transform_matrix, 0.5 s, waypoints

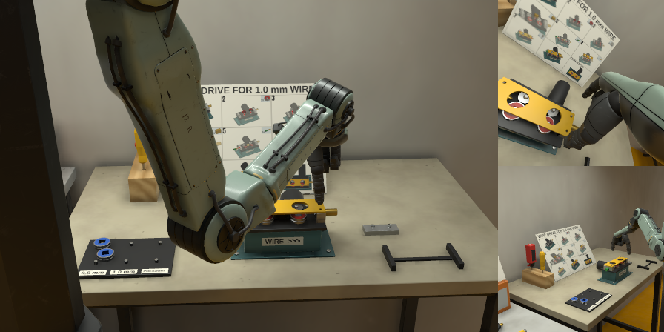R 584 152 146, 4 -3 -100, 71 70 0, 68, tips 20 -2 149, 20 118 150, 8 52 90, -13 48 80. Base. Camera -250 -601 699, 59 70 -42, 76 -65 -1
matrix: -0.703 0.710 0.039 0.584 0.709 0.704 -0.033 0.152 -0.051 0.004 -0.999 0.146; gripper: 0.068; thumb: 0.020 -0.002 0.149; index: 0.020 0.118 0.150; middle: 0.008 0.052 0.090; ring: -0.013 0.048 0.080
base: 0.000 0.000 0.000

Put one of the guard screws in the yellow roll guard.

matrix: -0.319 0.947 0.025 0.653 0.943 0.320 -0.097 0.107 -0.100 -0.008 -0.995 0.100; gripper: 0.039; thumb: 0.020 0.018 0.136; index: 0.020 0.097 0.142
